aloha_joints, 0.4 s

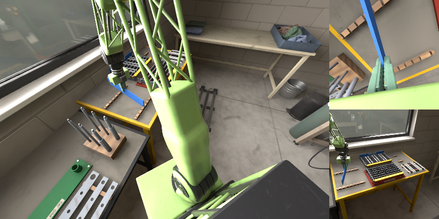R joints -11 23 122 0 35 -12, 664 117 110, -1 0 -100, 39 -92 0, 5. Torso joints 559. Base. Camera 9 159 627, 58 -30 -76, -46 -89 0
[-0.192, 0.408, 2.129, -0.001, 0.610, -0.203, 0.04, 0.559, 0.000, 0.000, 0.000]

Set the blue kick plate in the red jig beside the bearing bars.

[-0.076, 0.465, 2.006, -0.002, 0.672, -0.026, 0.00, 0.560, 0.000, 0.000, 0.000]
